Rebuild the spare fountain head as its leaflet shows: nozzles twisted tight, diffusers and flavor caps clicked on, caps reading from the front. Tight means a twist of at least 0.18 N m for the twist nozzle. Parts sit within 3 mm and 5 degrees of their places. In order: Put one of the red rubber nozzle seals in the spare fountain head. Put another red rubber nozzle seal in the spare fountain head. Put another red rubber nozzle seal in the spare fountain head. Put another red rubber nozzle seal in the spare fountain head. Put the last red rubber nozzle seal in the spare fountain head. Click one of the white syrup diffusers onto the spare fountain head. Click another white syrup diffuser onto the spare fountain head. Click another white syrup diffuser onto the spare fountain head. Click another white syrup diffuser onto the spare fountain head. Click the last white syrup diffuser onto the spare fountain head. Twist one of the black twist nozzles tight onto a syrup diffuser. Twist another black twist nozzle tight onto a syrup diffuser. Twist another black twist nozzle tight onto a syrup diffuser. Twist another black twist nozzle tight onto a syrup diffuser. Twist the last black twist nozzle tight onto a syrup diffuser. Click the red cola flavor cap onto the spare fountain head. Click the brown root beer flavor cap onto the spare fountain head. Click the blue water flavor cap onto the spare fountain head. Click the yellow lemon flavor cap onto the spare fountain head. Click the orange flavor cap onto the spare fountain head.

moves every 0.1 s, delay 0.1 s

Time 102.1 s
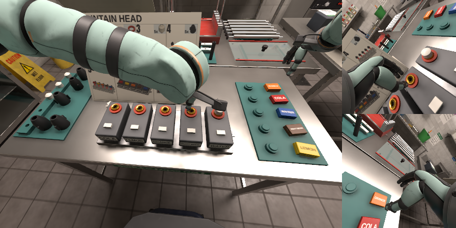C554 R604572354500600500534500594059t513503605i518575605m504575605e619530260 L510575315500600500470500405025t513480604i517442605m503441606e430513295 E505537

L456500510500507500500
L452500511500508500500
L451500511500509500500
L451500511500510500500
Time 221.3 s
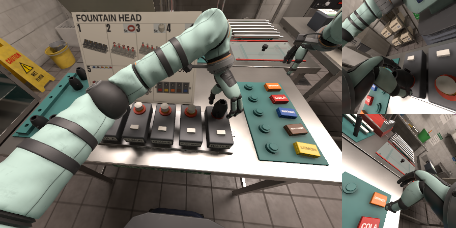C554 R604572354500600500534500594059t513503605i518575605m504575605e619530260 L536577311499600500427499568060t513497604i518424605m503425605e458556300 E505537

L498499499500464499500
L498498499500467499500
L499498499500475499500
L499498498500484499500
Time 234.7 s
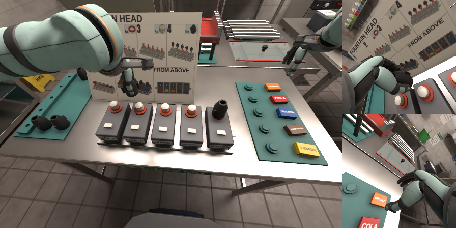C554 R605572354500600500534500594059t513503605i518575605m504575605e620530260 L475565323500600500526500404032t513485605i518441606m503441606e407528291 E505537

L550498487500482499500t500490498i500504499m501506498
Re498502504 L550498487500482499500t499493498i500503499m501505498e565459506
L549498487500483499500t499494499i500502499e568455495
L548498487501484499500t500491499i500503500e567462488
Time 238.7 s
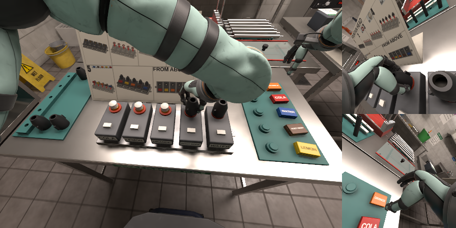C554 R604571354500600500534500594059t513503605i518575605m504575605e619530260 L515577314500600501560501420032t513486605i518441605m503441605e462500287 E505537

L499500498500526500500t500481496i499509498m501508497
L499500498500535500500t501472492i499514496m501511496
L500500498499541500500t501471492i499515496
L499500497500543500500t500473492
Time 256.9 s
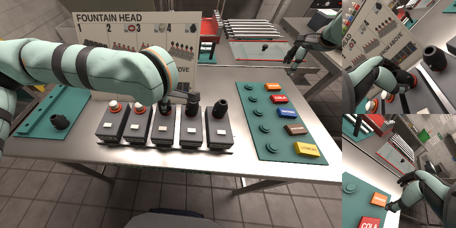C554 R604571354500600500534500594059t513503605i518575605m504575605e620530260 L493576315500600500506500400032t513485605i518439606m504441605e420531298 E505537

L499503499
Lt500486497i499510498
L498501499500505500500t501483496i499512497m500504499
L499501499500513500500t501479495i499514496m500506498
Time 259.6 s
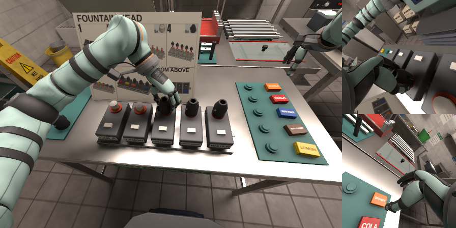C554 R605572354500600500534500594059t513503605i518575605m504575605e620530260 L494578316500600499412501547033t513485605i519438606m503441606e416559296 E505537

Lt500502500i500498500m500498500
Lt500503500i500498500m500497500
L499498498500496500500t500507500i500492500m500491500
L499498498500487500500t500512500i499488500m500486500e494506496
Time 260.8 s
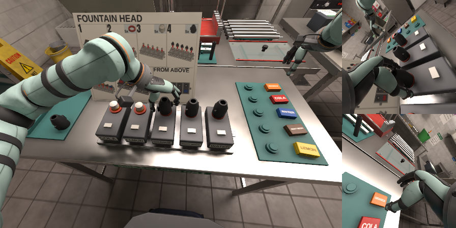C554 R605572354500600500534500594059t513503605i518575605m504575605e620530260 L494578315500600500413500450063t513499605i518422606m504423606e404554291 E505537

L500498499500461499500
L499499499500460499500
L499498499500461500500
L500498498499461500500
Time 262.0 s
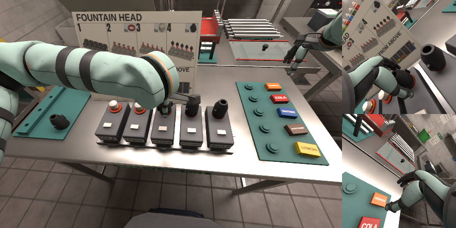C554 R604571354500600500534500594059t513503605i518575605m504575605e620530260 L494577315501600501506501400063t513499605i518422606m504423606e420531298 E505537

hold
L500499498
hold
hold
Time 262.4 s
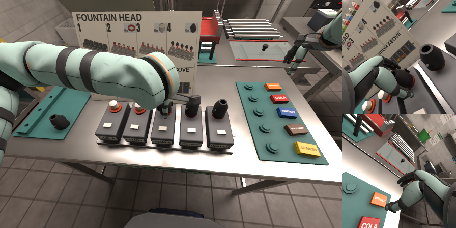C554 R604571354500600500534500594059t513503605i518575605m504575605e620530260 L494578315501600501506500400063t513499605i518422606m504423606e421531298 E505537

L499499499
hold
Lt500497500i500501500m500502500
L499499499t500492500i500506500m500508500
Lt500488500i500510500m500511500
Lt500488500i500510500m500512500
L499499499t500489500i500510500m500512500
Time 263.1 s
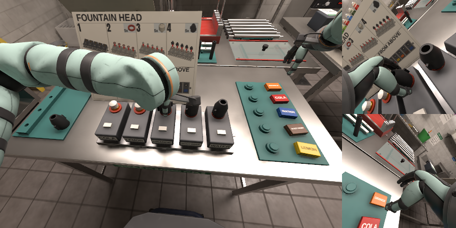C554 R604571354500600500534500594059t513503605i518575605m504575605e620530260 L494578315501600500506500400044t513489605i518431606m504432606e420532298 E505537

Lt500496500i500509500m500506500
L499499499500501500500t499503500i500506500m500505500
L499499499500509500500t500494499i500505499m500503499
L500499499500520500500t501477494i499514496m500508497
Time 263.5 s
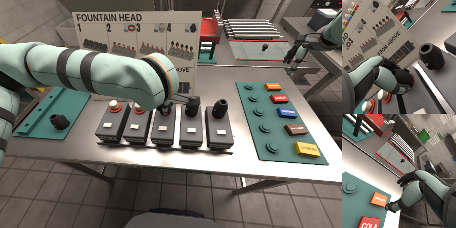C554 R604571354500600500534500594059t513503605i518575605m504575605e619530260 L494578315500600500500500400036t513487605i518438606m504439606e419534298 E505537

L499499498500531500500t503464487i499522492m500512495
L499499498500538500500t504463486i499523492m500513495
L499498499500541500500t504462484i500527490m501516494e475537488
L499498499500542500500t504464485i500526491m501515495
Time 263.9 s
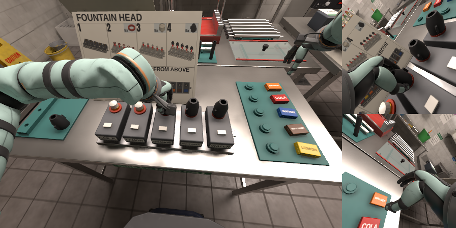C554 R605571354500600500534500594059t513503605i518575605m504575605e620530260 L494578315500600499449499414031t513483604i518439605m503440605e408547294 E505537

L500498499501542499500t503468489i499522493m501513496
L500498498501542499500t503475492i496517495m500510497
L500499499500542500500t503482496i498512497m500507498e500520497
L500499499500541500500t502487497i499509498m500506498
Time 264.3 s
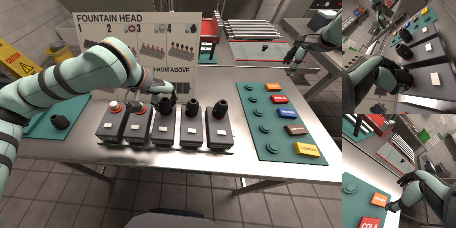C554 R605572354500600500534500594059t513503605i518575605m504575605e620530260 L494579315500600499408500462031t513484604i518439605m503440605e404557291 E505537

L499498499501535500500t501490498i499507499m500504499
L499498498501526500500t498493499i500505499
L500498497500514500500t494492499i500507499
L500498497500505500500t494487498i501512498m501505499
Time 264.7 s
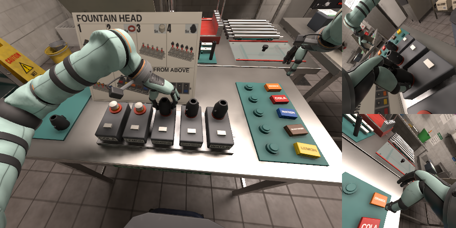C554 R604572354500600500534500594059t513503605i518575605m504575605e620530260 L494579315501600499400501499032t517484604i517438605m503441605e407560292 E505537

Lt495478494i500516496m501507498
L499499497t495476493i500518495
Lt496482496i500513497m501505498
L499498497t498494499i501504499m500502499
Lt500501500i500499500m500499500
Lt500502500i500499500m500499500
L499496497t500503500i500498500m500498500
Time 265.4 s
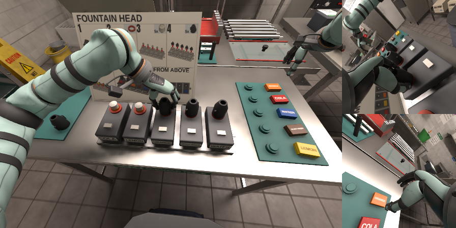C554 R604572354500600500534500594059t513503605i518575605m504575605e620530260 L494578315501600499400501500034t517485605i517436606m502440605e407560292 E505537

L499487497t500503500i500498500m501498500
L499476498t499505500i500495500m501493500
L496470499t498510500i501490500m501486499
L490470499500499501500t497512500i501488500m501484499
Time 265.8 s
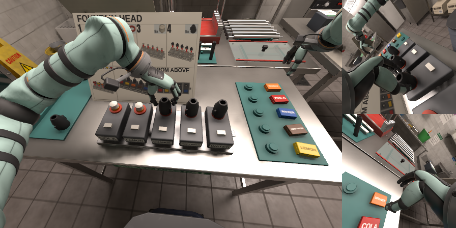C554 R604572354500600500534500594059t513503605i518575605m504575605e620530260 L493570315501600500400501501045t516490605i517431606m503433606e407554293 E505537

L475478499500496500500t497508500m501489500
L459487498500493500500m500496500e468495481
L449494497500491500500t498501500e461498473
L446500497500489500500e459498467
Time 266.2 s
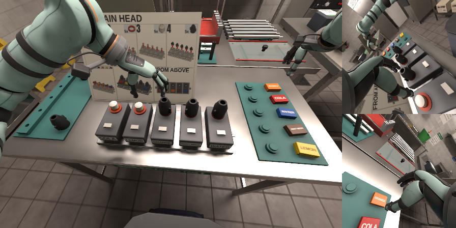C554 R604572354500600500534500594059t513503605i518575605m504575605e620530260 L478564314501600500400501491063t514498605i518423606m503423605e395549285 E505537

L446503497500488501500
L447504497500488501500
L447504497499488501500
L446504497499488501500
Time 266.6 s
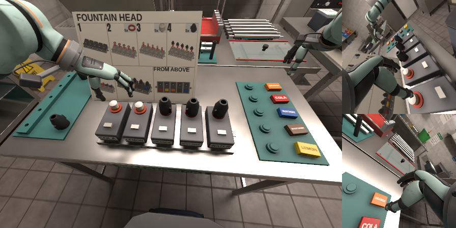C554 R605571354500600500534500594059t513503605i518575605m504575605e620530260 L455565313501600500404501473063t513499605i518422606m503423605e378545266 E505537

L446505497499488501500
L446505497500488500500e482476451
L450504497500489501500e488480458
L456504497500490501500e492501472
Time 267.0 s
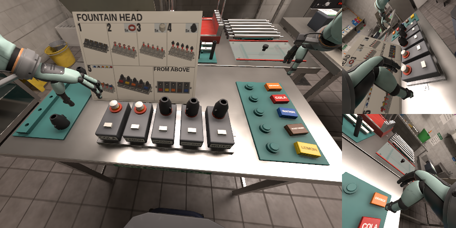C554 R605571354500600500534500594059t513503605i518575605m504575605e620530260 L433567313501600500410501457063t513499605i518422606m503423605e370535245 E505537

Re498500504 L455505496500490501500e491524479
L450507496499489501500e492533480
L451511496499489501500
L456515496499491502500
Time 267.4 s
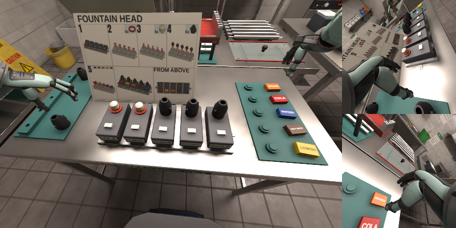C554 R605572355500600500534500594059t513503605i518575605m504575605e620530261 L412572312502600500418502443063t513499605i518422606m503423605e367550236 E505537

L468517497499495502500
L483516498500498501500
L493513499
L498508499
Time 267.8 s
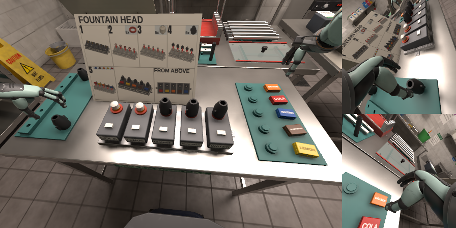C554 R605572355500600500534500594059t513503605i518575605m504575605e620530261 L403579312501600500420501439063t513499605i518422606m503423605e366556232 E505537

L500504498
L500501498
hold
L500499499
hold
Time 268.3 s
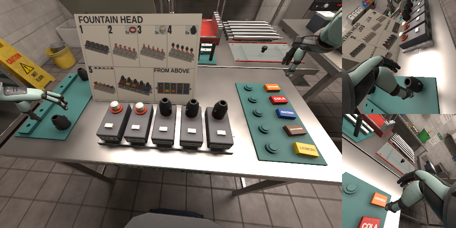C554 R605572355500600500534500594059t513503605i518575605m504575605e620530261 L403580312501600500420501439063t513499605i518422606m503423605e366557232 E505537

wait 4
L501498499
hold
L501498499
hold
hold
L499508497
L497519496
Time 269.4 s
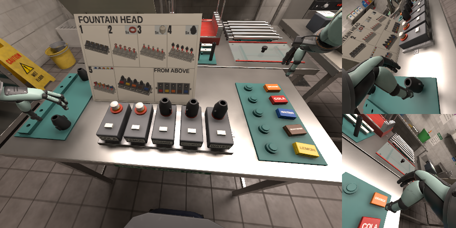C554 R605572355500600500534500594059t513503605i518575605m504575605e620530261 L403582312501600500420501439063t513499605i518422606m503423605e366558231 E505537

L498523497
L500521498
L500514499
L500508499
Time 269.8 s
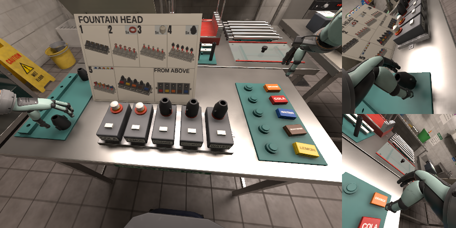C554 R605572355500600500534500594059t513503605i518575605m504575605e620530261 L402591311501600500421501439063t513499605i518422606m503423605e367563230 E505537

hold
hold
hold
L500499499t500496500i500504500m500506500
Lt500490500i500510500m500511500
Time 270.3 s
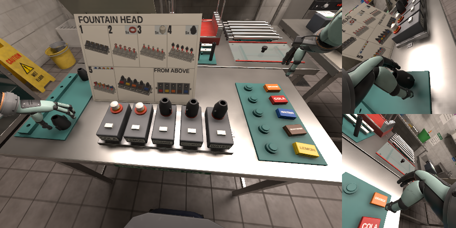C554 R605572355500600500534500594059t513503605i518575605m504575605e620530261 L402593311501600500420501439062t513498605i518423606m503424605e367564230 E505537

L501499498t500489500i500511500m500512500
Lt500490500i500511500m500512500
Lt500490500i500510500m500505500
Lt500496500i500505500m500505500
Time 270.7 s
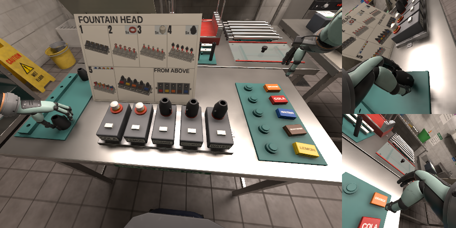C554 R605572355500600500534500594059t513503605i518575605m504575605e620530261 L402593311501600500421501439037t513486605i517436606m503437605e367564230 E505537

Lt500497500i500504500
L500497499t501487497i500510498m500505499
L500487499t502472491i500519494m501509497
L500475499t502471491i499519494m501509497
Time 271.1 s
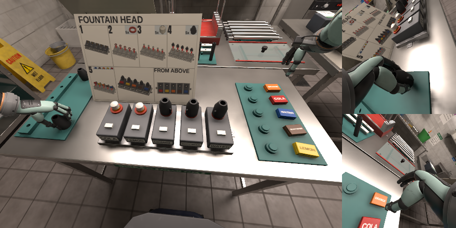C554 R605572355500600500534500594059t513503605i518575605m504575605e620530261 L402591311501600500421501439032t513484605i518439606m503439605e367563230 E505537

L501464500i499520494m501511497
L503458502500498500500t503475492m500510497
L511464511500494500500t503477494i500517496m500509498
L519474521500489500500t502481495i499515496m500507498
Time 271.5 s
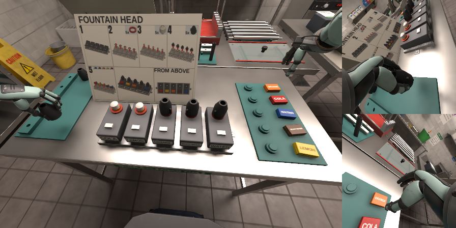C554 R605572355500600500534500594059t513503605i518575605m504575605e620530261 L405575314500600500423500436031t513484604i518439605m503440605e366552234 E505537

L524483527500485500500t502481496i499514497
L526490527500483500500t502484496i499512497m500506498
L526493521501484500500t502485497i500511498m500505499e510459517
L525494515502485499500t501488498i500509498m501504499e509477517
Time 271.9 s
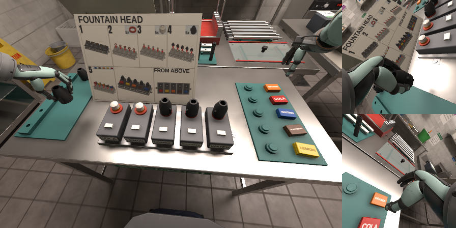C554 R605572354500600500534500594059t513503605i518575605m504575605e620530261 L415570325500600499440499420032t513484604i518439605m503440605e369533242 E505537

L527495510502485499500t501487498e505504521
L533495507501483499500t501484497i499511498m501505499e504521528
L538495504501482499500t502482496i499512497e508523535
L541494500501482500500e511519536
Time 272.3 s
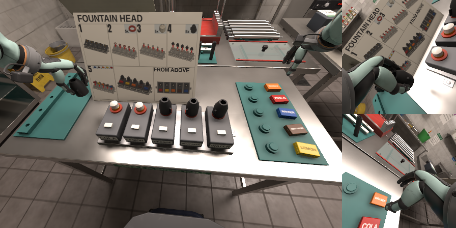C554 R605572354500600500534500594059t513503605i518575605m504575605e620530260 L429568329500600499462499407032t513485605i518440606m504440605e372537253 E505537

L541494496501482500500t502483496e515513537
L540495492500482499500i499511497
L538495490500482499500
L538495488500482499500
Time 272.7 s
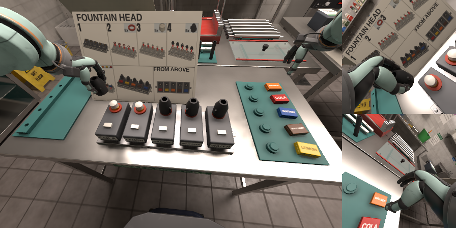C554 R605571354500600500534500594059t513503605i518575605m504575605e620530260 L446567326500600500489500401032t513484604i518439605m504440606e379539268 E505537

L538496487500482499500t501480496i499514497m500506498
L537496486500482500500t501479495m500507498
L536496486500484500500
L536497486501486500500t502480496
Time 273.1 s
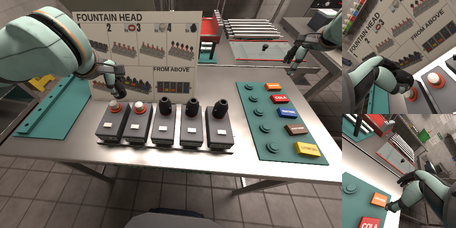C554 R605571354500600500534500594059t513503605i518575605m504575605e620530260 L463566321500600500515500401032t513484604i518439606m503440605e393533283 E505537

L532500487501489500500t501482496i500513497m500506498
L523502490500495499500t501484497i500512497m500505498
L512504494t501486497i500510497m501504498
L504504497t501488498i499509498m501503499
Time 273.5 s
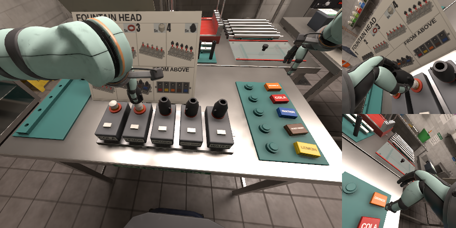C554 R604571354500600500534500594059t513503605i518575605m504575605e619530260 L473567317500600501524501403032t513485605i518440606m503441605e404528290 E505537

L500503499t501488498
L499502499t501483497i499511498m500505499
Lt502479495i499514497m500506498
L500499499500499500500t502480495
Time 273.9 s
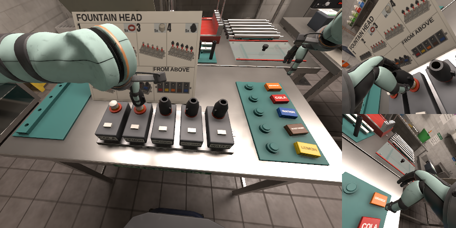C554 R604571354500600500534500594059t513503605i518575605m504575605e620530260 L474569317500600501524501403032t513484605i518439606m503440605e404529290 E505537

L499499499t501482496i499513497
Lt501484497i500512497m501505499
Lt501485497i500511497
Lt501486497
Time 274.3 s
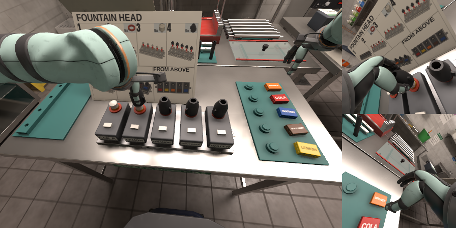C554 R605571354500600500534500594059t513503605i518575605m504575605e620530260 L474569317500600501525501403032t513485605i518440606m504440605e405529290 E505537

Li499510498m500504499
hold
Lt501482496i499512497m500505498
Lt502481496i499513497m500506498
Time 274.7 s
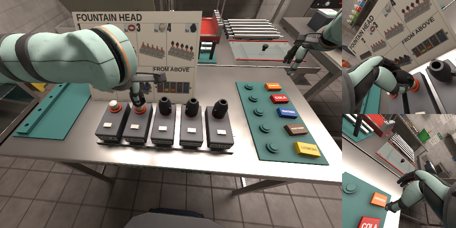C554 R604571354500600500534500594059t513503605i518575605m504575605e620530260 L474569317500600501525501403032t513485605i518439606m503440605e405529290 E505537

Lt501486498i500510498m500504499
hold
L499499499
L497499499t501487498i499509498
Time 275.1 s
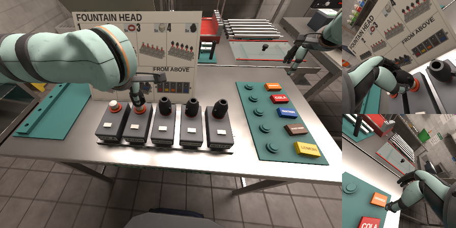C554 R604571354500600500534500594059t513503605i518575605m504575605e620530260 L474569317500600501525501403032t513485605i518439606m503440605e404529290 E505537

L496500498t501488498m501503499
L497500498t501490498i499508498
L498500499
L499503499t501489498m500503499
